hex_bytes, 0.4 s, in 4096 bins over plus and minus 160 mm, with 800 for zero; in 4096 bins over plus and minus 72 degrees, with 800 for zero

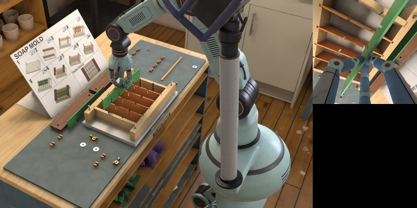R -127 1022 1276, -1 100 1, -84 -1 54, 0, tips 0 -11 146, 5 3 146, -5 3 145. Base. Camera 1168, 1 66 75, 100 -1 0

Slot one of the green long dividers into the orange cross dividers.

7317FA8B98058007ADCE0800800800800800800800800800800800800
